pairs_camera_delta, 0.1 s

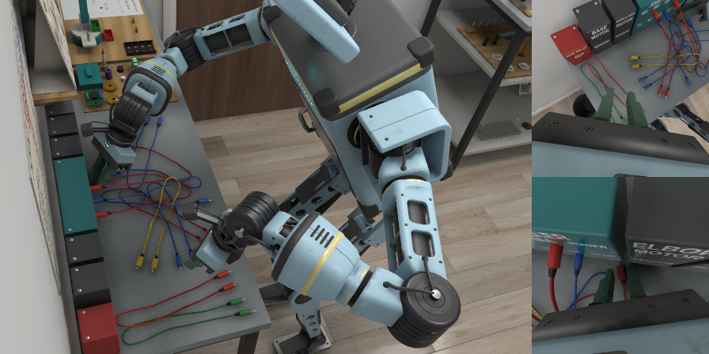R -413 7 1420, -50 78 37, -63 -62 47, 23. L -137 156 1115, -56 42 72, 39 -63 67, 23. Base. Camera 1110, 13 -68 -72

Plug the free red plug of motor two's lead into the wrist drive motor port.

R: position x=-1 y=+7 z=+8 rotation rx=+0.0 ry=+0.0 rz=+0.0 | L: position x=+0 y=+0 z=+0 | base forward=+0 left=+0 turn_left=+0.0
